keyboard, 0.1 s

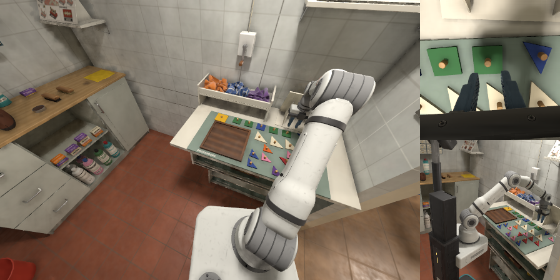R 486 569 597, 0 100 1, 94 0 -33, 29. Base. Camera 662, 0 76 65, 100 0 0

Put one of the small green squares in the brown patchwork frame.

> f10 e1
